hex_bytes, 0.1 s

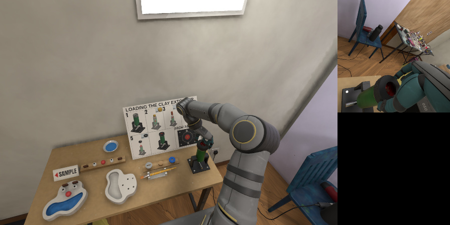R 165 581 454, 0 100 0, 82 0 -57, 34, tips 12 6 105, 13 68 105, 5 38 53. Base. Camera 759, 0 64 76, 100 0 0

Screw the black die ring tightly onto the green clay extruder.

7F98028018037F8A00C2C800800800800800800800800800800800800
